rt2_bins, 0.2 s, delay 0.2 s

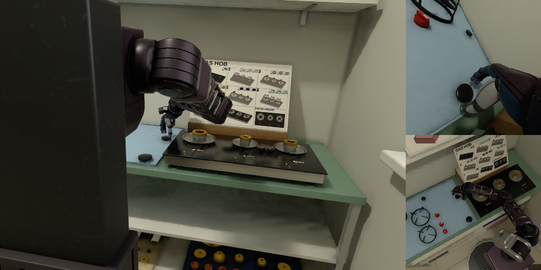R 618 10 37, 0 0 -100, 77 63 0, 54, tips 12 6 105, 20 73 105, 5 73 105, -8 34 55, -18 32 50. Base. Camera -439 -295 417, 94 13 -33, 15 -99 6

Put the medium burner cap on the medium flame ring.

0 128 128 123 128 128 128 83 128 128 128 128 128 128 128 128 128 128 128 128 128 128 128 128 128 128
